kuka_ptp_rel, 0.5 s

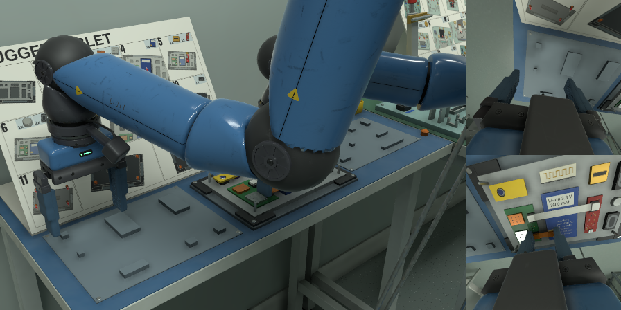R joints -39 6 90 0 -96 39, 386 33 33, 0 0 -100, -1 -100 0, 41. L joints 19 7 95 0 -102 -20, 455 348 67, 0 0 -100, -1 -100 0, 94. Torso joints 751. Base. Camera -173 591 487, 69 -57 -45, -64 -77 0

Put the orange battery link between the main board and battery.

R: PTP_REL {A1 -0.06, A2 -0.24, A3 1.89, A4 -0.03, A5 -1.56, A6 0.06}
R: GRIP(39.7)
L: PTP_REL {A1 0.01, A2 -0.24, A3 0.40, A4 0.00, A5 -0.06, A6 -0.01}
